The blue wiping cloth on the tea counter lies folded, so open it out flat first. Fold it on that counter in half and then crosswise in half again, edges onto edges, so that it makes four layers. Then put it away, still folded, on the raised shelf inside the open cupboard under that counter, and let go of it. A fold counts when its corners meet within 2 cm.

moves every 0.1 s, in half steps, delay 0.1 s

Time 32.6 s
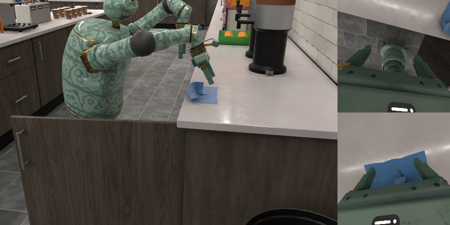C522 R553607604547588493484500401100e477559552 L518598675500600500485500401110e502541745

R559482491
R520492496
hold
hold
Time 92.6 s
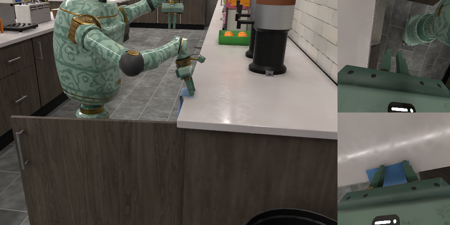C522 R529624607530595496484501401046e467577552 L505570714496596471401500515014e473543787

hold
hold
hold
hold
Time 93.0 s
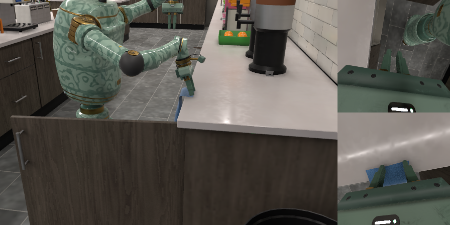C522 R529624607530595496484501401046e467577552 L505570714496596471401500515014e473543787

hold
hold
hold
hold
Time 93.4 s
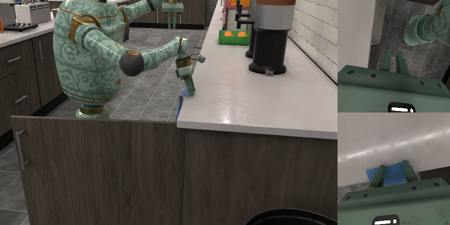C522 R529624607530595496484501401046e467577552 L505570714496596471401500515014e473543787

hold
hold
hold
hold
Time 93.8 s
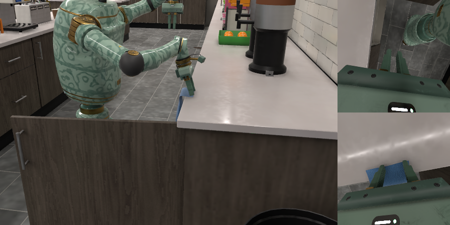C522 R529624607530595496484501401046e467577552 L505570714496596471401500515014e473543787

hold
hold
hold
hold
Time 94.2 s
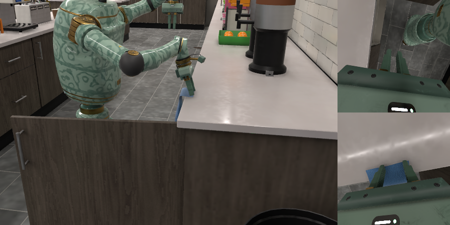C522 R529624607530595496484501401046e467577552 L505570714496596471401500515014e473543787

hold
hold
hold
hold
